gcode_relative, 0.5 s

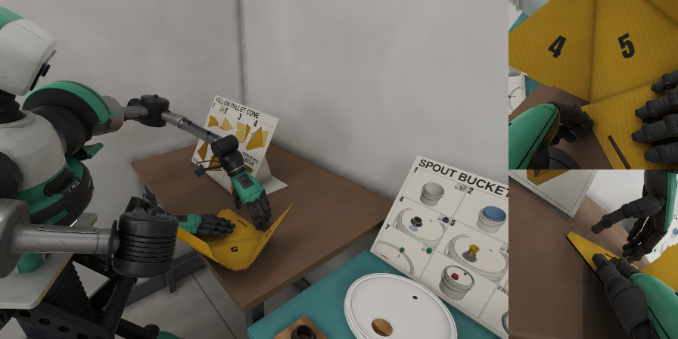R 326 174 780, 30 4 -95, 94 17 30, 29, tips 56 104 74, 27 144 96, 6 153 102, -18 145 98, -40 122 85. L 469 214 843, 4 18 -98, -58 80 13, 88, tips 15 4 124, 21 -103 124, 4 -97 125, -12 -98 122, -28 -98 105. Base. Camera 483 -536 1392, 1 89 -46, 100 -4 -4

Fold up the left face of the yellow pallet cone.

T1 G91 G1 X15.8 Y-4.1 Z-0.4 A0.0 B0.0 C0.0 S26.0
T1 M100 (middle) -1.1 0.7 -0.7
T2 G91 G1 X7.1 Y14.0 Z0.5 A-0.1 B-0.3 C10.2 S84.9
T2 M100 (index) -0.6 5.4 1.3
